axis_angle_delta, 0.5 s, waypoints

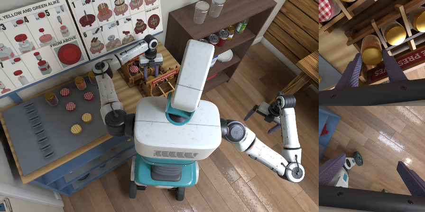R 190 -484 1007, 0 0 -100, -50 -86 0, 128. L 479 115 955, -23 -6 -97, 23 -97 1, 50. Base. Camera -311 116 2054, 48 -5 -88, 4 -100 8

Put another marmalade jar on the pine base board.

right position: 0.0 0.0 0.0
left position: -0.1 0.0 -1.3; rotation: -0.36 -0.91 0.18 0.1; gripper: 4.5
base: 0.0 0.0 0.0
